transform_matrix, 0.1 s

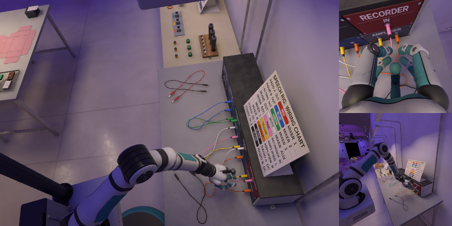R 692 97 1009, 59 -25 -76, -80 -29 -52, 27, tips 0 -24 147, 23 -8 147, 11 15 146, 12 -17 93, -18 -6 147. Base. Camera 460 -197 2225, 2 54 -84, 96 -24 -13
matrix: 0.091 -0.799 0.594 0.692 -0.922 -0.294 -0.254 0.097 0.378 -0.524 -0.763 1.009; gripper: 0.027; thumb: 0.000 -0.024 0.147; index: 0.023 -0.008 0.147; middle: 0.011 0.015 0.146; ring: 0.012 -0.017 0.093; little: -0.018 -0.006 0.147
base: 0.000 0.000 0.000

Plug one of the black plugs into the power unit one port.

matrix: -0.107 -0.861 0.497 0.678 -0.925 -0.098 -0.368 0.099 0.366 -0.498 -0.786 1.002; gripper: 0.026; thumb: 0.000 -0.025 0.147
